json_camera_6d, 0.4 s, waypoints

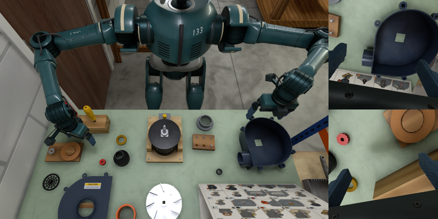R -357 125 801, 0 55 84, -95 -27 17, 107. L 388 25 724, 1 50 87, 100 1 -1, 110. Base. Camera 1635, -1 -50 -87
{"right": {"position": [-0.357, 0.125, 0.801], "rotation": [-0.321, 0.790, -0.522, -0.947, -0.270, 0.174], "gripper": 0.107}, "left": {"position": [0.388, 0.025, 0.724], "rotation": [0.018, -0.867, 0.497, 1.000, 0.013, -0.014], "gripper": 0.110}, "base": [0.000, 0.000, 0.000]}

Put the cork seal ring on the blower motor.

{"right": {"position": [-0.425, 0.166, 0.829], "rotation": [-0.480, 0.760, -0.438, -0.877, -0.414, 0.243], "gripper": 0.107}, "left": {"position": [0.388, 0.025, 0.724], "rotation": [0.018, -0.868, 0.497, 1.000, 0.013, -0.014], "gripper": 0.110}, "base": [0.000, 0.000, 0.000]}
